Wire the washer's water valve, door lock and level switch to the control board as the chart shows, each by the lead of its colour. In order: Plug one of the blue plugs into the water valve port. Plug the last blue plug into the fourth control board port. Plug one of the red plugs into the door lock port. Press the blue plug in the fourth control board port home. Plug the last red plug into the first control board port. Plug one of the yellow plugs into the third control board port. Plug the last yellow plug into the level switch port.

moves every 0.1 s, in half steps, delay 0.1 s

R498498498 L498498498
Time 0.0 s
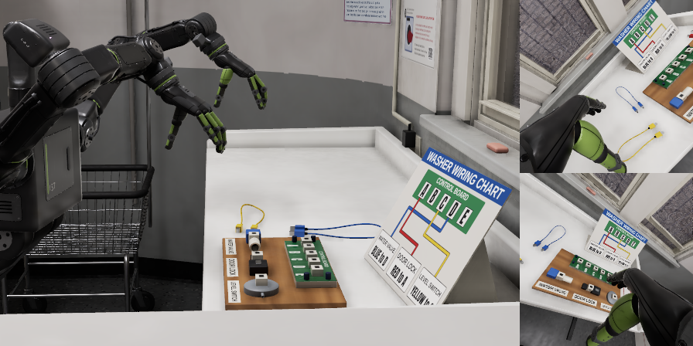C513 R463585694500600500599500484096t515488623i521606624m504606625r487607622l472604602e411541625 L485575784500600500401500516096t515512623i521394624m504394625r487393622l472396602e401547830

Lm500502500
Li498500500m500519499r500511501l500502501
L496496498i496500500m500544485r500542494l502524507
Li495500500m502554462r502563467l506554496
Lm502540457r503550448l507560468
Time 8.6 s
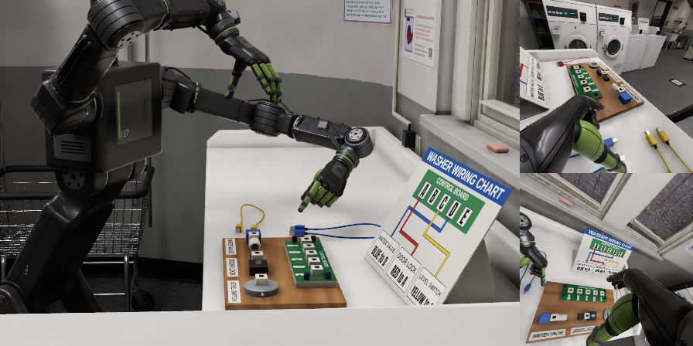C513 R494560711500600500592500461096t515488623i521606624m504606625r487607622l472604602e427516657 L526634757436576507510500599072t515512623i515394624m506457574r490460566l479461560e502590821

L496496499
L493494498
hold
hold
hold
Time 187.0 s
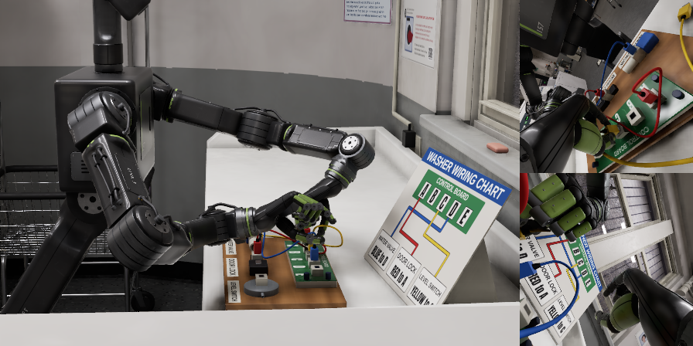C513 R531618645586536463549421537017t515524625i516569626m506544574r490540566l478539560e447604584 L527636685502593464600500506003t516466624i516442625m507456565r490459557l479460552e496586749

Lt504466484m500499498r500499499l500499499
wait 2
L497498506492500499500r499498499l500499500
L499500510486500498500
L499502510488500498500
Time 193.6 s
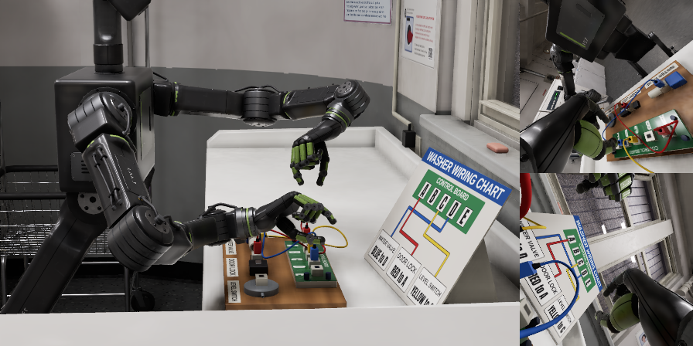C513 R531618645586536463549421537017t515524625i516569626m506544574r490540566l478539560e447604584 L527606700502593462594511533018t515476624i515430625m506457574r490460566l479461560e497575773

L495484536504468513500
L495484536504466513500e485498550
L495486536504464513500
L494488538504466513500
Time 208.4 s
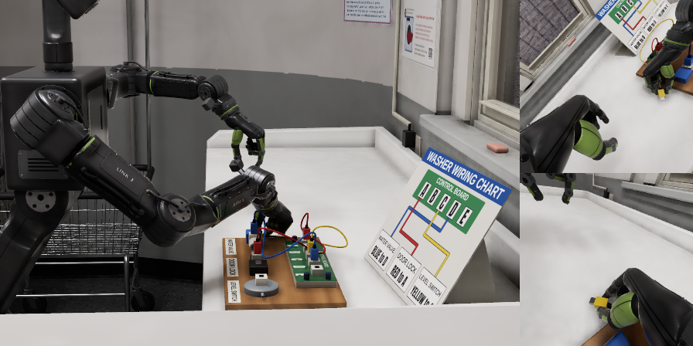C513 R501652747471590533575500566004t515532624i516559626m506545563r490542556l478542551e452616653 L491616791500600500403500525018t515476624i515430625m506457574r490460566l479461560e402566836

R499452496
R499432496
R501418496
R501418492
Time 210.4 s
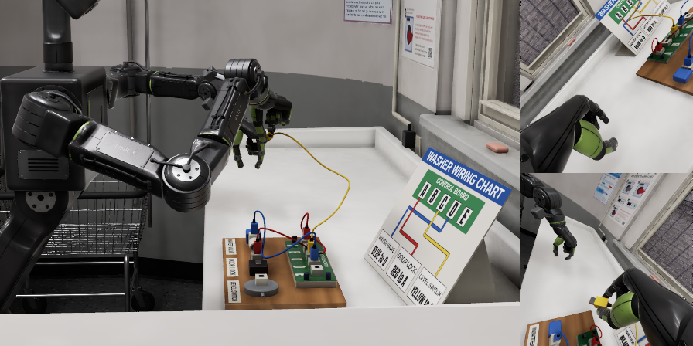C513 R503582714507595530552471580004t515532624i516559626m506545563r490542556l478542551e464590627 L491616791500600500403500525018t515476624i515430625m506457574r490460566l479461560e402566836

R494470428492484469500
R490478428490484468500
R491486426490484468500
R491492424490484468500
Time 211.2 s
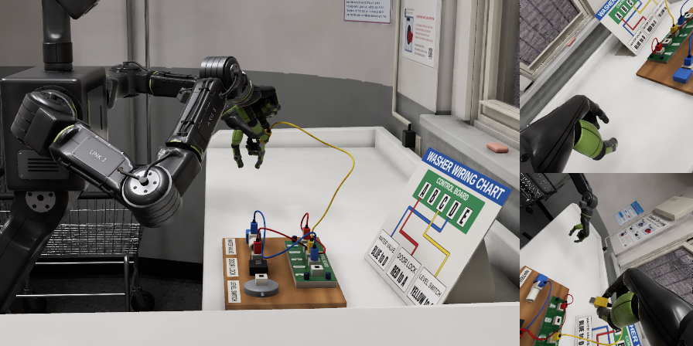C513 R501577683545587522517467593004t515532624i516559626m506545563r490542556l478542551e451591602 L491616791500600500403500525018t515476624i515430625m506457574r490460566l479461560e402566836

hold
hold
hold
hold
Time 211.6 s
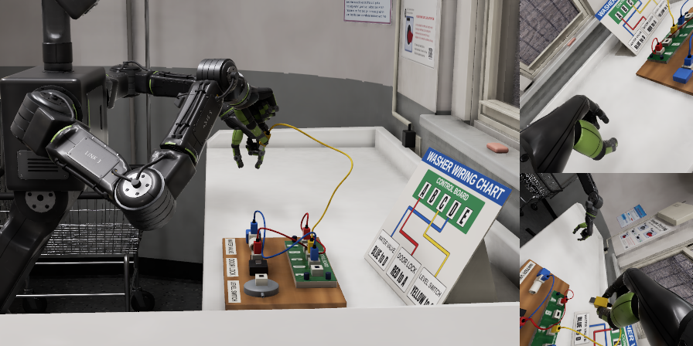C513 R501577681546586521515469594004t515532624i516559626m506545563r490542556l478542551e448591599 L491616791500600500403500524018t515476624i515430625m506457574r490460566l479461560e402566836

hold
R496500497
hold
hold
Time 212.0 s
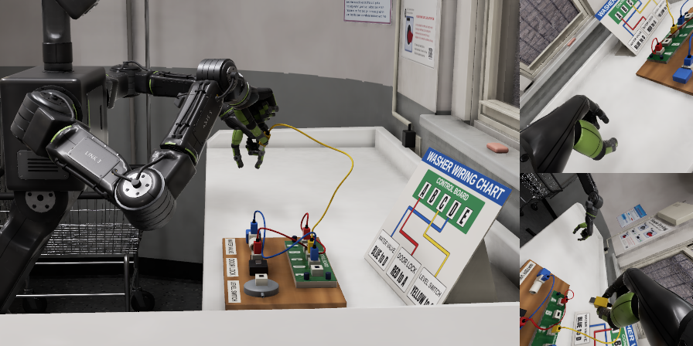C513 R501577681546586521515469594004t515532624i516559626m506545563r490542556l478542551e448591599 L491616791500600500403500525018t515476624i515430625m506457574r490460566l479461560e402566836

hold
hold
hold
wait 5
R494510469494494487500
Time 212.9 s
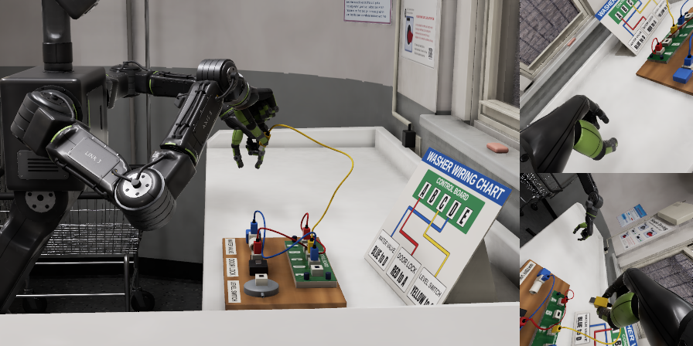C513 R501577681546586521515469594004t515532624i516559626m506545563r490542556l478542551e448591599 L491616791500600500403500525018t515476624i515430625m506457574r490460566l479461560e402566836

R491522440488490474500
R488532428484488469500
R486536429482488471500
R487542434481490475500
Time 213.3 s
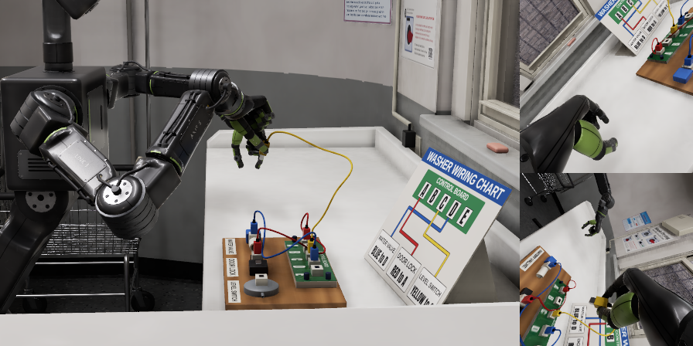C513 R500581671557580518505475597004t515532624i516559626m506545563r490542556l478542551e439594591 L491616791500600500403500525018t515476624i515430625m506457574r490460566l479461560e402566836

R487548439483490477500
R490556446485492478500
R493562450485494480500
R494570455486494484500
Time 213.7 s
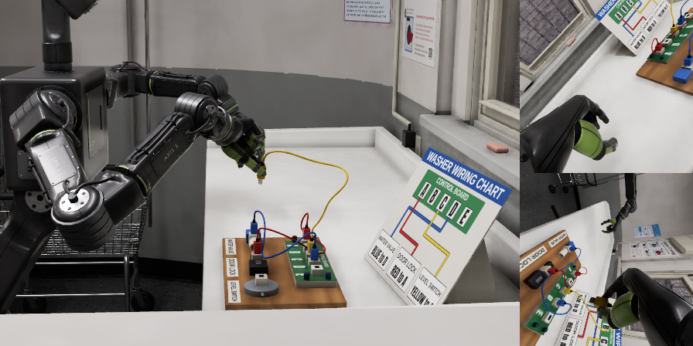C513 R499592658570570513494487599004t515532624i516559626m506545563r490542556l478542551e423595581 L491616791500600500403500524018t515476624i515430625m506457574r490460566l479461560e402566836

R496576461488496486500
R496576469
R496572475
R495574479
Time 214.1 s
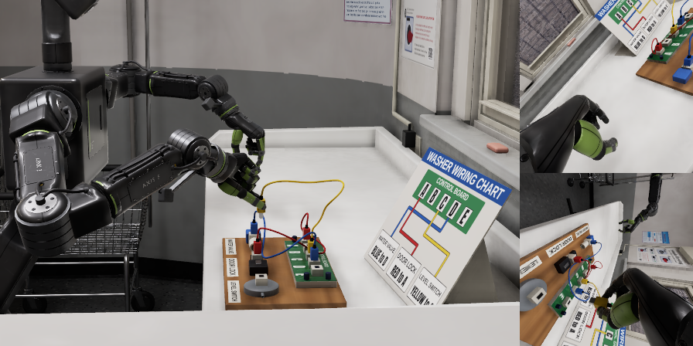C513 R498609649576564510491496599004t515532624i516559626m506545563r490542556l478542551e407597577 L491616791500600500403500525018t515476624i515430625m506457574r490460566l479461560e402566836

R492576485
R495576491
R503574494
R503558496
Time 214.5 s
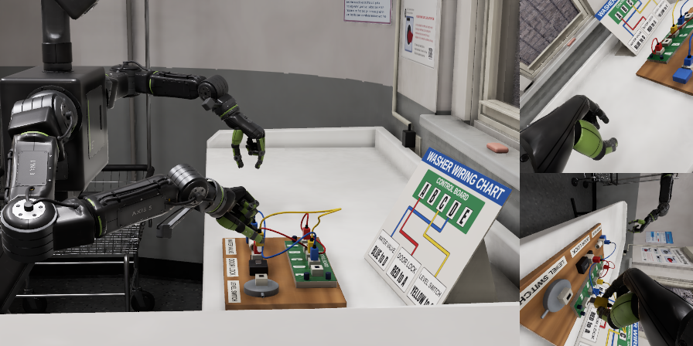C513 R498624646576564510491496599004t515532624i516559626m506545563r490542556l478542551e403599577 L491616791500600500403500525018t515476624i515430625m506457574r490460566l479461560e402566836

R500536498
R498516500
hold
hold
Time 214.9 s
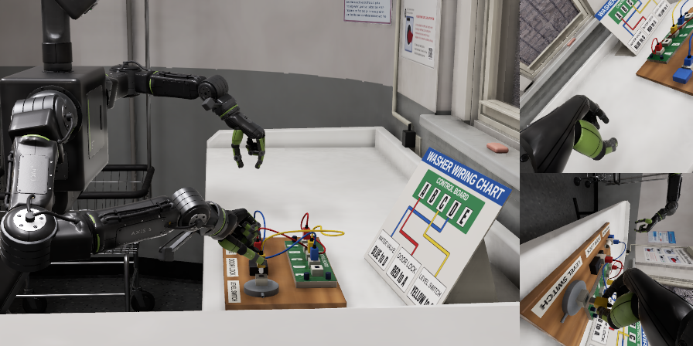C513 R499633646576564510491496599004t515532624i516559626m506545563r490542556l478542551e402603579 L491616791500600500403500525018t515476624i515430625m506457574r490460566l479461560e402566836

hold
hold
hold
R500496500
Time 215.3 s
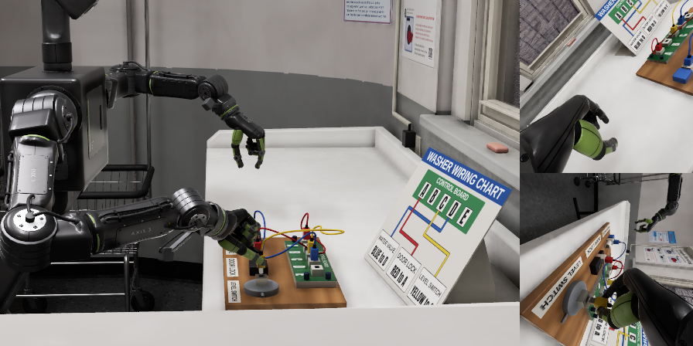C513 R498633646576564510491496599004t515532624i516559626m506545563r490542556l478542551e402603579 L491616791500600500403500525018t515476624i515430625m506457574r490460566l479461560e402566836

hold
hold
hold
L498494484
L501488466
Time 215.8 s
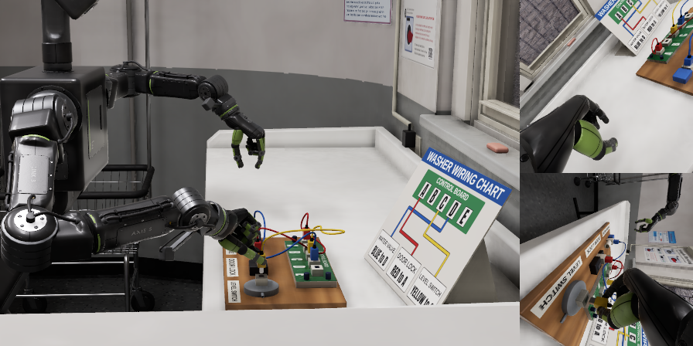C513 R499633646576564510491496599004t515532624i516559626m506545563r490542556l478542551e402603579 L491616791500600500403500525018t515476624i515430625m506457574r490460566l479461560e402566836

L504482446
L506478432500500498500
L507478424503500492500
L507480422506502489500
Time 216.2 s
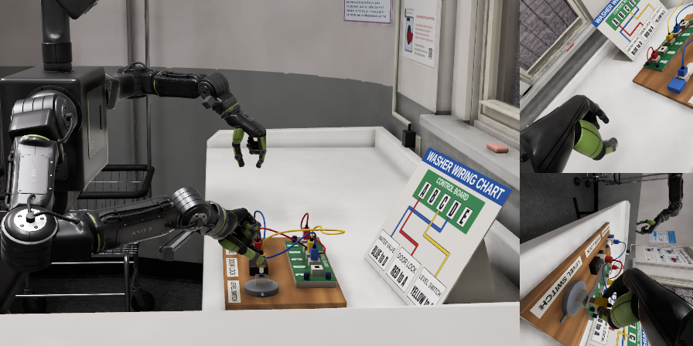C513 R499633646576564510491496599004t515532624i516559626m506545563r490542556l478542551e402604579 L492613781500600500403501524018t515476624i515430625m506457574r490460566l479461560e409567835

R498498500500498498500 L507484422506502485500
L507488424507500483500
R498498500500500500500 L507490424507500481500
L509490423507502481500e569510468
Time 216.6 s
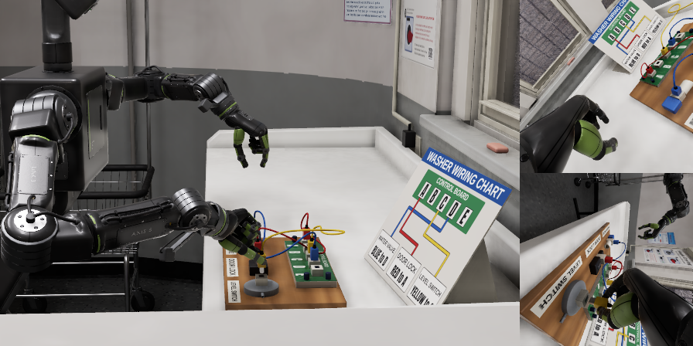C513 R499633646577564511490496599004t515532624i516559626m506545563r490542556l478542551e402604579 L495610765511599504404509525018t515476624i515430625m506457574r490460566l479461560e421569831

L508492420507502479500
L506492420509502477500
L507498422509502477500
L511500427509502477500
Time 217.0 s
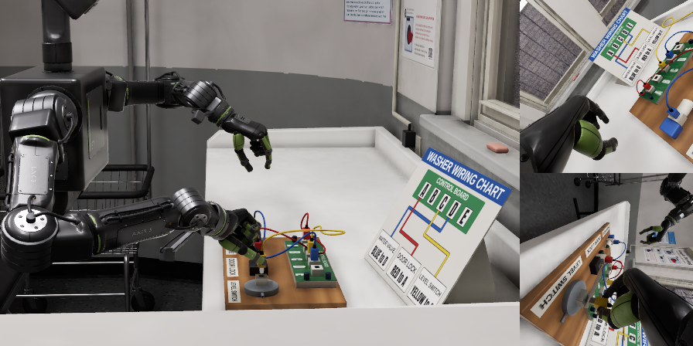C513 R499633646576564510490496599004t515532624i516559626m506545563r490542556l478542551e402604579 L497608748526596510407523527018t515476624i515430625m506457574r490460566l479461560e437573823

L511504427510502475500e568522433
L509504424510502475500
L509504424510502475500
L509506424510502473500
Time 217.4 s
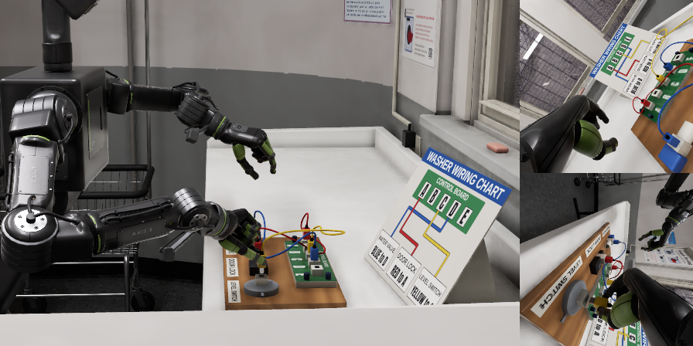C513 R499633646576564510490496599004t515532624i516559626m506545563r490542556l478542551e402604579 L501609732543589516412537531018t515476624i515430625m506457574r490460566l479461560e452578808

L511508425510502473500e547522416
L509512426510502473500
L510516429510502473500
L510520429510502473500e526522417
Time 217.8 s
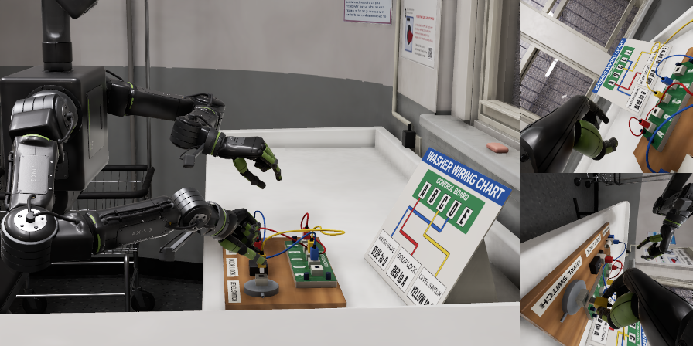C513 R499633645576564510490496599004t515532624i516559626m506545563r490542556l478542551e402603579 L504610715559578522421550535018t515476624i515430625m506457574r490460566l479461560e462583790

L512518429510502475500
L512520431510504475500
L513530435509502479500
L513538441507502481500e504524430
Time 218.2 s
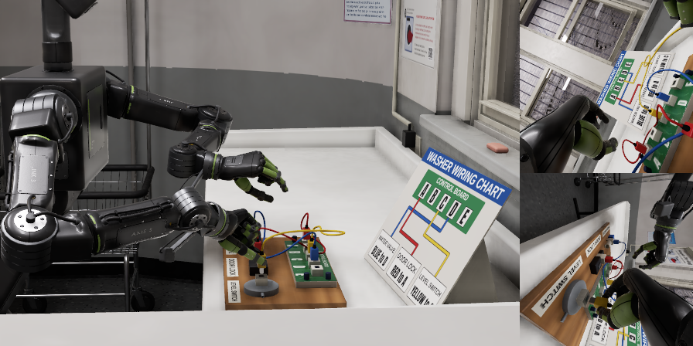C513 R499633645576564510490496599004t515532624i516559626m506545563r490542556l478542551e402603579 L508614700573563526432561541018t515476624i515430625m506457574r490460566l479461560e467588773

L511532455
L508518473501502496500
L503506490
L498502500
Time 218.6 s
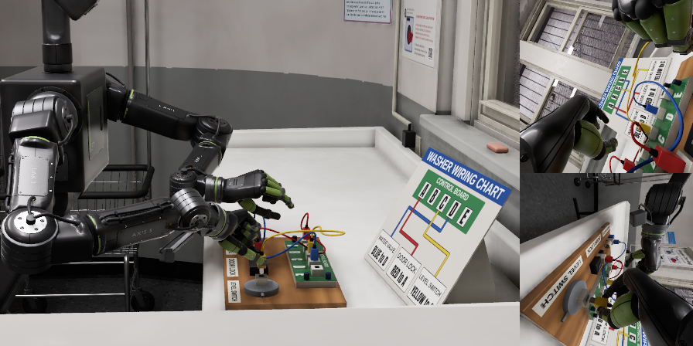C513 R499633645576564510490496599004t515532624i516559626m506545563r490542556l478542551e402604579 L511621689578556528438565543018t515476624i515430625m506457574r490460566l479461560e467592762

hold
hold
hold
hold
L497498504
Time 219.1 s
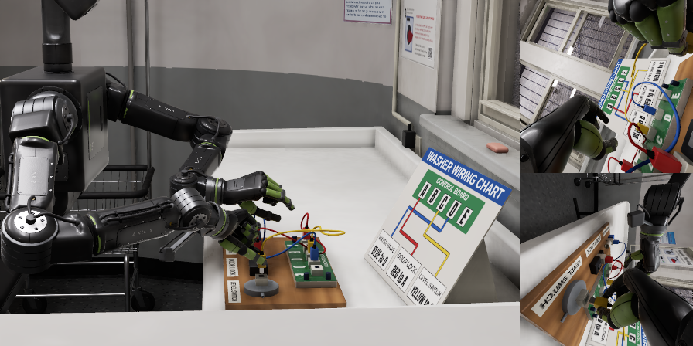C513 R499633645576564510490496599004t515532624i516559626m506545563r490542556l478542551e402604579 L511621689578556527438565544018t515476624i515430625m506457574r490460566l479461560e467592761

L499498506
hold
L497498504
hold
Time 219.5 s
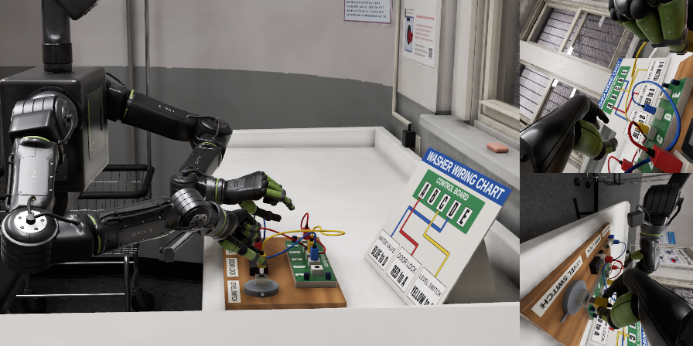C513 R499633646576564510490496599004t515532624i516559626m506545563r490542556l478542551e402604579 L511621690578556527438565544018t515476624i515430625m506457574r490460566l479461560e467592762

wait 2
R497498504
R499500504
R499500504498502502500
R497502504
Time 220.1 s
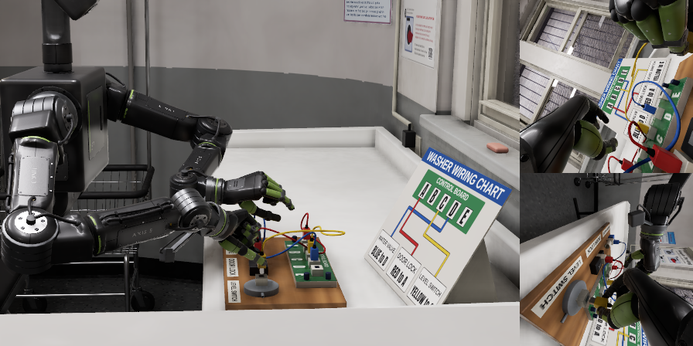C513 R499634646576564510490496599004t515532624i516559626m506545563r490542556l478542551e402604579 L511621690578556527438565544018t515476624i515430625m506457574r490460566l479461560e467592762

R497502504
R497502504
R498500502
R498500502
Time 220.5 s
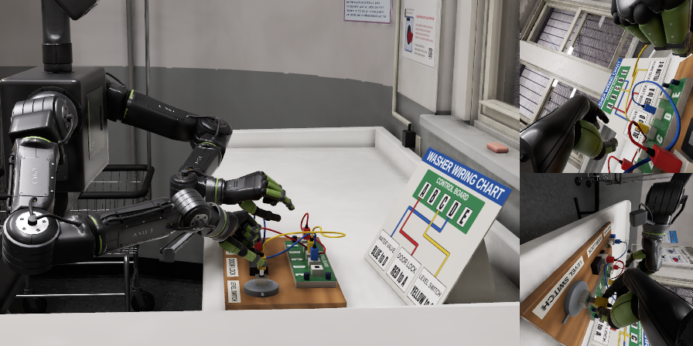C513 R499634646576565509491496600004t515532624i516559626m506545563r490542556l478542551e403604579 L511621690578556527438565544018t515476624i515430625m506457574r490460566l479461560e467592762

hold
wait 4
R497498504
R497498506
hold
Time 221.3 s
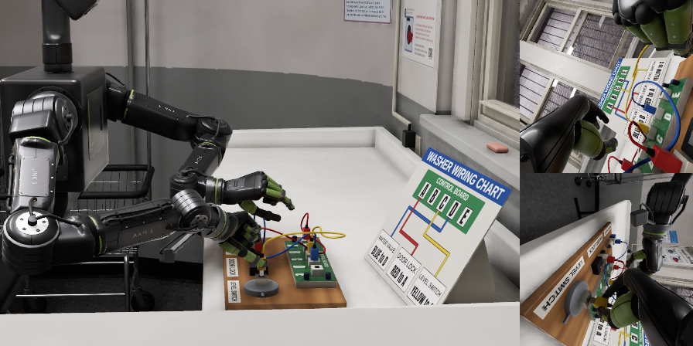C513 R499635646576565509491496600004t515532624i516559626m506545563r490542556l478542551e403604579 L511621690578556527438565544018t515476624i515430625m506457574r490460566l479461560e467592762

hold
R498496502
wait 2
R500498500
hold
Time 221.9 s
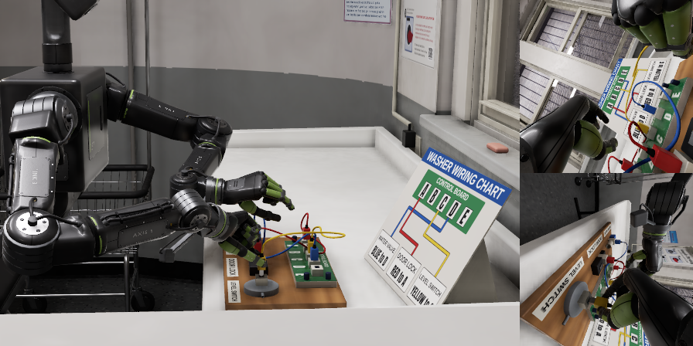C513 R499635646576565509491496600004t515532624i516559626m506545563r490542556l478542551e403604580 L511621690578556527438565544018t515476624i515430625m506457574r490460566l479461560e467592762

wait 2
R498500502
R498502502
R498504502
R498504502
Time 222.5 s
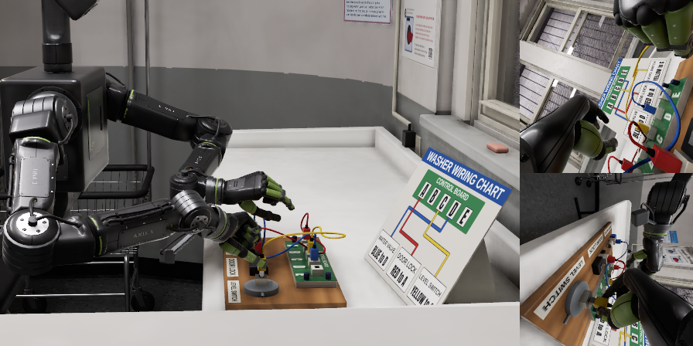C513 R499635646576565509491496600004t515532624i516559626m506545563r490542556l478542551e403605580 L511621690578556527438565544018t515476624i515430625m506457574r490460566l479461560e467592762

R498504502
R498504502
hold
Rt505526489r500501500
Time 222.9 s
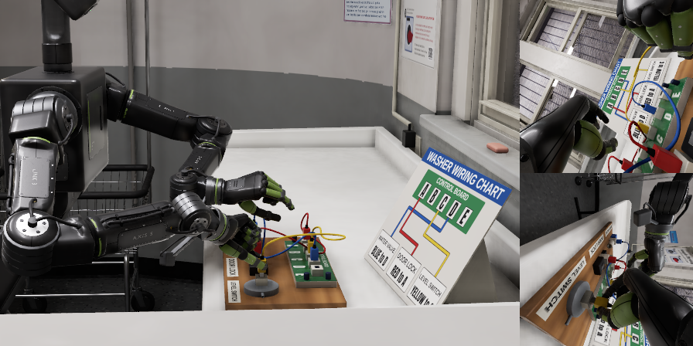C513 R499636646576564509491496600004t515532624i516559626m506545563r490542556l478542551e402605580 L511621690578556527438565544018t515476624i515430625m506457574r490460566l479461560e467592762

hold
hold
R498504502
R498506502
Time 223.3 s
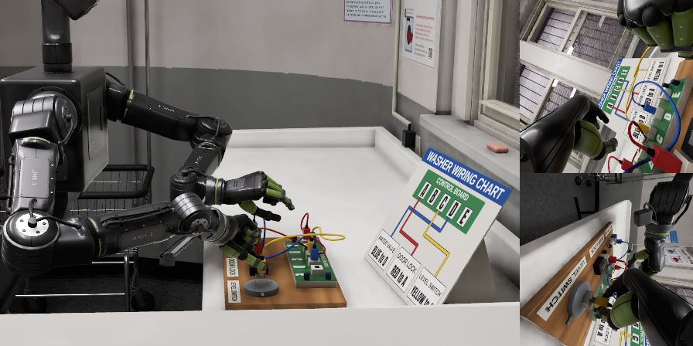C513 R499636646576564509491496600004t516533624i516559626m506545563r490543556l478542551e402605580 L511621690578556527438565544018t515476624i515430625m506457574r490460566l479461560e467592762

R498508502
R497508504
R497508504
hold
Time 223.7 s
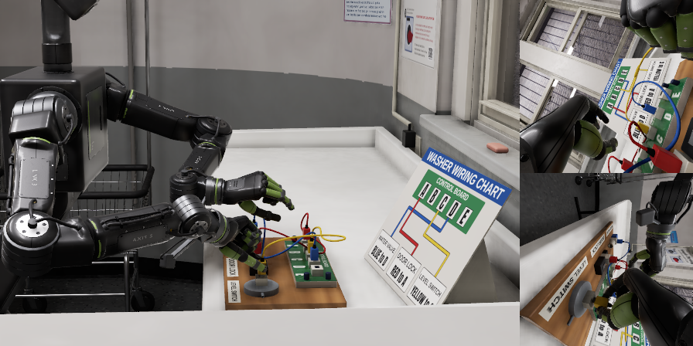C513 R499637646576564509491496600004t516533624i516559626m506545563r490543556l478542551e402606580 L511621690578556527438565544018t515476624i515430625m506457574r490460566l479461560e467592762

hold
R498502502
R498500502
hold
hold
